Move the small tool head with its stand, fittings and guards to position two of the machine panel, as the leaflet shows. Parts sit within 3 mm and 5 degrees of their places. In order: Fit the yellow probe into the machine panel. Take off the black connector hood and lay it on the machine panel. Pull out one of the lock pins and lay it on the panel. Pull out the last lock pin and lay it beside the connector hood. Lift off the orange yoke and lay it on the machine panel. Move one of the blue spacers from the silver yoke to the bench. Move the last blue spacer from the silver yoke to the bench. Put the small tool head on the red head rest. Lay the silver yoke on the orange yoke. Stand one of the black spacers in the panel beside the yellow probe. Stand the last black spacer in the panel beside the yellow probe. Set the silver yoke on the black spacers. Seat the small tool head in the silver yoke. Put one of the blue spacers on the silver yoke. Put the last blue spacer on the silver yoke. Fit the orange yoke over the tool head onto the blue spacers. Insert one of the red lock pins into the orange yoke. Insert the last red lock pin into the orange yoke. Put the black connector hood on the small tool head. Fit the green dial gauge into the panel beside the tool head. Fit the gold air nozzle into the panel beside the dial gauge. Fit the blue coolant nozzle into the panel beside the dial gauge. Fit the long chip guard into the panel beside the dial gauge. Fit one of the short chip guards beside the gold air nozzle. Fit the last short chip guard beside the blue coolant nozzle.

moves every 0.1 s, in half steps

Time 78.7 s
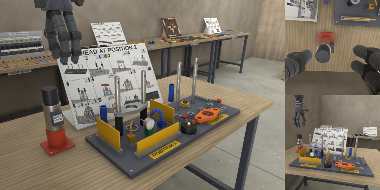C521 R447530407502600498566497425070t500453677i515546678m485545678e554415398

R631474518500502500500
R631506522
R627532524500500500500
R615562527502502499500
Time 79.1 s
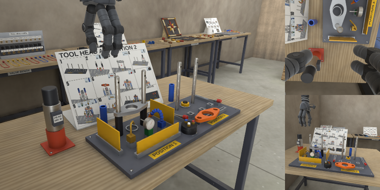C521 R475530412501600499565499424070t500453677i515546678m485545678e580411410

R596582529
R571602532
R549616535
R525620531502502499500
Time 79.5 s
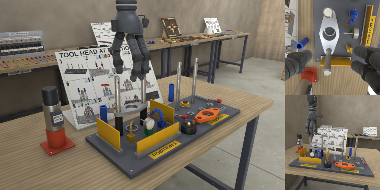C521 R491551419501600499565499424070t500453677i515546678m485545678e592423420

R509616525
R499598512
R497578503
R499560498
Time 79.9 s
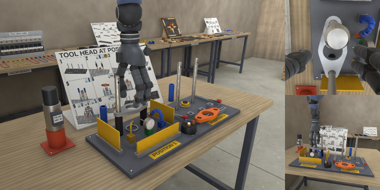C521 R492572423502600500564499423070t500453677i515546678m485545678e589437424

R500546496
R501524497
R499506498
hold
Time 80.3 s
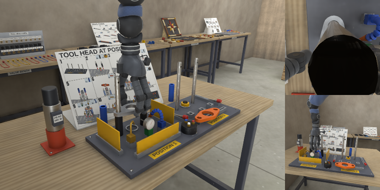C521 R492579423501600500564499423070t500453677i515546678m485545678e588441425

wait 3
R499498498
R497498499
hold
hold
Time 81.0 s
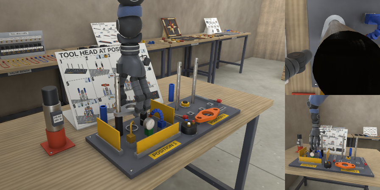C521 R492579423501600500564500423070t500453677i515546678m485545678e588441425

hold
R498498496t500508500i500491500m500492500
R498500496501500502500t500512500i500488500m500488500
Rt500512500i500488500m500488500
Rt500504499i500497499m500497499
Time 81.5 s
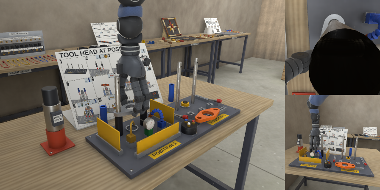C521 R492579423500600501564500423056t500460677i515538679m485538679e588442425

Rt500510497i500493498m500493498
Rt500518495i500487497m500487497
Rt500519495i500486497m500486497
Rt500520495i500483496m500483497
R500492496
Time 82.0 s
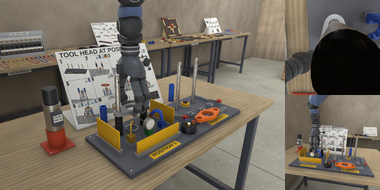C521 R492579423500600501564500423054t500462676i515538678m485538678e588442425

R500472496e500482496
R499446498
R497416499
R499398498499500498500
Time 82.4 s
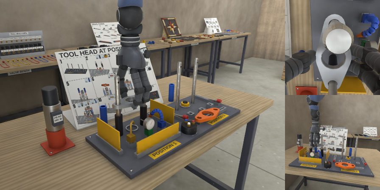C521 R492570423500600501564500423054t500462676i515538678m485538678e590435424

R499388498
R498390496e511438480
R497394497e507438477
R499400498
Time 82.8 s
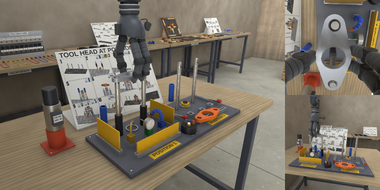C521 R491548423500600500564500423054t500462676i515538678m485538678e594422420

R501420497
R506442499
R525474502
R550496508
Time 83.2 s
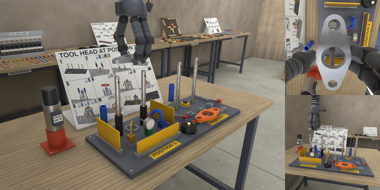C521 R494536424501600500564500423054t500462676i515538678m485538678e598415418

R582514516e571506516
R607522522e592510520
R619530525e604518521
R623536530e608524520
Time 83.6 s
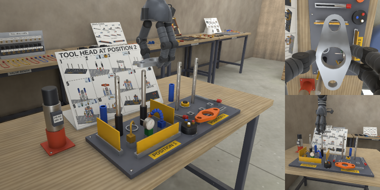C521 R514541428500600500564500423054t500462676i515538678m485538678e617417422

R621544531e604530517
R617552531e601536514
R612560531e595542512
R609570528502500499500e590548510
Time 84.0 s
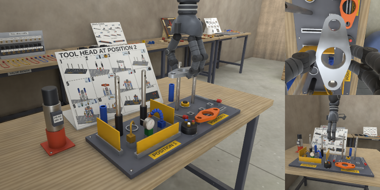C521 R539552435500600500564500423054t500462676i515538678m485538678e639423424

R604582526e581554510
R591590523e564560511
R574602519e550564513
R555604510502502499500e531570515
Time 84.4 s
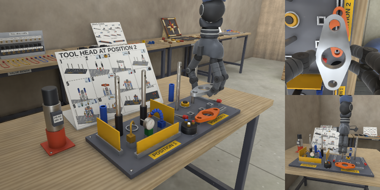C521 R559571441501600500564500423054t500462676i515538678m485538678e654434426

R535596504e523584518
R516574502e525594517
R506550499e521582512
R501534497e506558508
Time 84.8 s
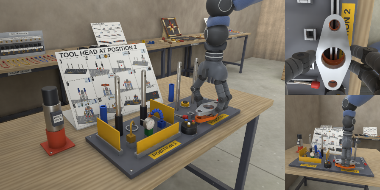C521 R564589442501600501563500423054t500462676i515538678m485538678e658451430

R498514496e502526504
hold
R498496496
hold
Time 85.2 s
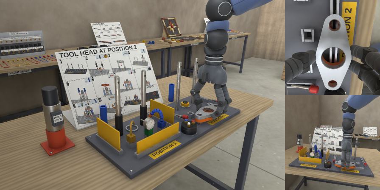C521 R564591441501600501563500423054t500462676i515538678m485538678e658454430

Rt500515497i500488498m500487498
Rt500505499i500496499m500496499
R499494498t500499500i500501500m500501500
Rt500498500i500502500m500502500
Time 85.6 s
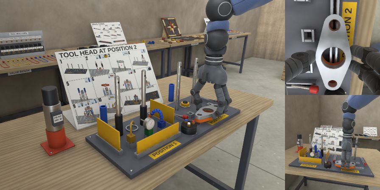C521 R564591442501600501563500423057t500460676i515539678m485539678e658454430

R499490498t500497500i500503500m500503500
R500472496t500496500i500504500m500504500
R498448496t500494500i500506500m500506500
R492418493
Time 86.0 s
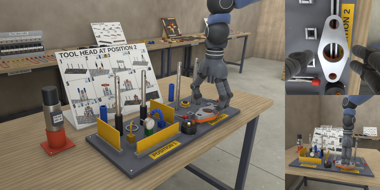C521 R564584442501600501563501423067t500455676i515544678m485544678e660452429

R485400487i500503500m500503500e504450489
R464386473m500501500e482440490
R444388457e464440494
R424402442e440448498
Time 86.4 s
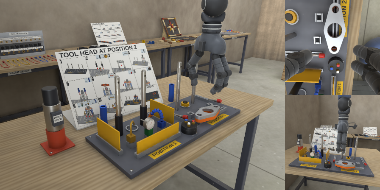C521 R555561436500600502563501423070t500453676i515545678m485546678e657440427

R409418434e424454501
R397436428e405462503
R389450429e393468502
R386466433e386478501
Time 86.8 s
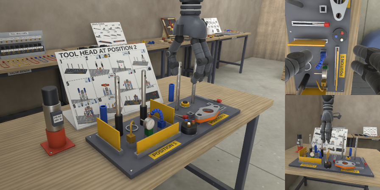C521 R533549422501600502563501423070t500453676i515545678m485546678e638430427

R382476437498502501500e384480495
R374488445501510506500e389486493
R371500453502524514500e405502494
R378516467503548527500
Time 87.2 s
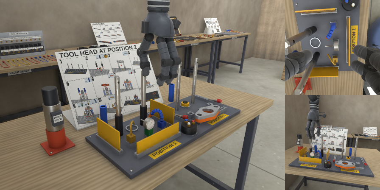C521 R507548411496600503553505415070t500453676i515545678m485546678e614426426

R383534483503568540500
R402556500497578547500
R419576510493580552500e528616533
R446592516489574549500
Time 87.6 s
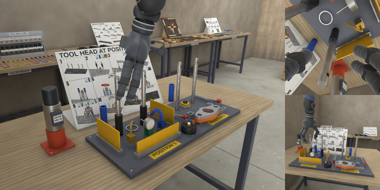C521 R486561412469594511498511401070t500453676i515545678m485546678e611443431

R466600513487562545500
R487586510491544535500
R497562503495526522500e538578511
R502530499497512512500
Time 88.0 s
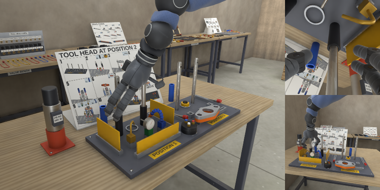C521 R483577413455588516469501405070t500453676i515545678m485546678e618464434

R504510498
hold
hold
hold
